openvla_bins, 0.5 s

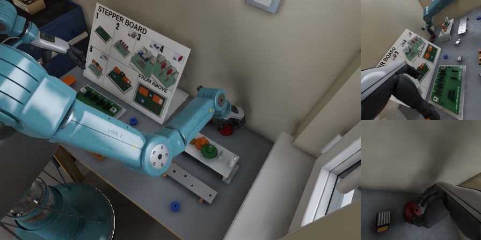R 177 21 929, -7 58 81, 97 -15 19, 34, tips 15 22 125, 21 71 126, 4 71 125. L -389 -174 834, -7 58 81, -95 22 -24, 96, tips 15 12 123, 21 -106 124, 4 -106 125. Base. Camera 786, 7 -58 -81

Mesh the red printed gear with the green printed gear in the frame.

128 131 132 128 128 128 92 128 128 128 128 128 128 128 128 128 128 128 128 128 128 128 255 128 128 128 128 128 128 128 128 128 128 128 128
